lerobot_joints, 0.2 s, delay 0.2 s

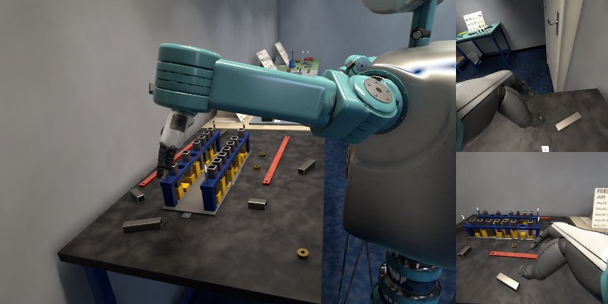R joints 74 71 -65 128 -93 44 -127, 426 -143 200, -18 62 -77, 96 28 0, 28, tips 15 17 124, 15 76 125, 6 43 74. L joints 138 62 -132 109 -94 109 13, 427 469 206, 37 26 -89, 80 -57 17, 28, tips 15 -17 124, 15 -76 125, 6 -44 74. Torso joints 300. Base. Camera -184 729 502, 73 -56 -39, -63 -77 -8
{"right_j1.pos": 73.7, "right_j2.pos": 70.7, "right_j3.pos": -65.0, "right_j4.pos": 128.2, "right_j5.pos": -93.1, "right_j6.pos": 44.4, "right_j7.pos": -127.4, "right_grip.pos": 29, "right_thumb_x.pos": 14.9, "right_thumb_y.pos": 17.0, "right_thumb_z.pos": 123.9, "right_index_x.pos": 15.2, "right_index_y.pos": 76.2, "right_index_z.pos": 125.3, "right_middle_x.pos": 6.1, "right_middle_y.pos": 43.4, "right_middle_z.pos": 74.0, "left_j1.pos": 137.6, "left_j2.pos": 62.4, "left_j3.pos": -132.2, "left_j4.pos": 109.4, "left_j5.pos": -94.5, "left_j6.pos": 109.2, "left_j7.pos": 12.5, "left_grip.pos": 29, "left_thumb_x.pos": 15.2, "left_thumb_y.pos": -17.3, "left_thumb_z.pos": 124.1, "left_index_x.pos": 15.1, "left_index_y.pos": -76.2, "left_index_z.pos": 125.1, "left_middle_x.pos": 6.5, "left_middle_y.pos": -44.0, "left_middle_z.pos": 73.9, "t1.pos": 300.2, "forward.pos": 0.0, "left.pos": 0.0, "turn_left.pos": 0.0}

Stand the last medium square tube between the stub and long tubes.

{"right_j1.pos": 73.6, "right_j2.pos": 70.9, "right_j3.pos": -65.0, "right_j4.pos": 128.1, "right_j5.pos": -92.6, "right_j6.pos": 44.3, "right_j7.pos": -127.9, "right_grip.pos": 29, "right_thumb_x.pos": 15.0, "right_thumb_y.pos": 16.4, "right_thumb_z.pos": 123.9, "right_index_x.pos": 15.1, "right_index_y.pos": 76.3, "right_index_z.pos": 125.3, "right_middle_x.pos": 6.5, "right_middle_y.pos": 43.7, "right_middle_z.pos": 74.0, "left_j1.pos": 137.6, "left_j2.pos": 62.3, "left_j3.pos": -132.1, "left_j4.pos": 109.7, "left_j5.pos": -94.4, "left_j6.pos": 109.3, "left_j7.pos": 12.8, "left_grip.pos": 29, "left_thumb_x.pos": 15.0, "left_thumb_y.pos": -17.5, "left_thumb_z.pos": 124.1, "left_index_x.pos": 15.1, "left_index_y.pos": -76.2, "left_index_z.pos": 125.1, "left_middle_x.pos": 6.5, "left_middle_y.pos": -43.8, "left_middle_z.pos": 73.5, "t1.pos": 300.2, "forward.pos": -3.5, "left.pos": 44.1, "turn_left.pos": -5.2}
